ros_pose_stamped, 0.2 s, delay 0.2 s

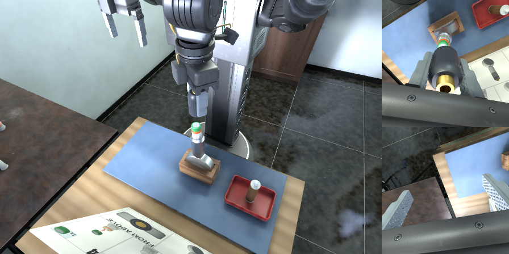R 370 -114 356, 0 0 -100, 0 100 0, 110. L 464 184 304, -1 0 -100, 57 82 0, 40. Camera 761 380 623, -54 -39 -74, -55 83 -4
right_pose: {position: {x: 0.3698, y: -0.1140, z: 0.3556}, orientation: {x: 0.000, y: -1.000, z: 0.000, w: 0.000}}
right_gripper: {position: 0.1100}
left_pose: {position: {x: 0.4643, y: 0.1844, z: 0.3041}, orientation: {x: -0.300, y: -0.954, z: -0.001, w: 0.005}}
left_gripper: {position: 0.0396}

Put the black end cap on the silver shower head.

right_pose: {position: {x: 0.3696, y: -0.1129, z: 0.3558}, orientation: {x: 0.000, y: -1.000, z: 0.000, w: 0.000}}
left_pose: {position: {x: 0.4652, y: 0.1826, z: 0.2960}, orientation: {x: -0.300, y: -0.954, z: 0.000, w: 0.002}}
left_gripper: {position: 0.0298}
